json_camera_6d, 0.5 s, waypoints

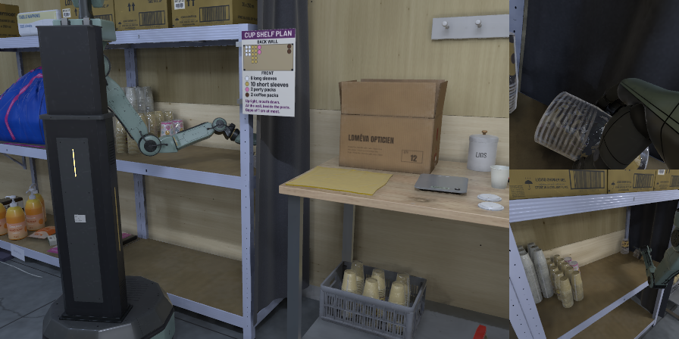R 42 -69 2227, 45 79 41, 86 -25 -45, 83, tips 20 5 149, 27 108 150, 6 106 150, -16 103 145. Base. Camera 1326, -1 -97 -23
{"arm": {"position": [0.042, -0.069, 2.227], "rotation": [0.255, -0.557, 0.790, 0.857, -0.249, -0.452], "gripper": 0.083, "thumb": [0.020, 0.005, 0.149], "index": [0.027, 0.108, 0.150], "middle": [0.006, 0.106, 0.150], "ring": [-0.016, 0.103, 0.145]}, "base": [0.000, 0.000, 0.000]}

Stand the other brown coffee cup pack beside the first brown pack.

{"arm": {"position": [0.036, -0.101, 2.220], "rotation": [0.221, -0.546, 0.808, 0.866, -0.271, -0.420], "gripper": 0.063, "thumb": [0.022, 0.050, 0.142], "index": [0.027, 0.081, 0.148], "middle": [0.006, 0.094, 0.148], "ring": [-0.016, 0.096, 0.145]}, "base": [0.000, 0.000, 0.000]}
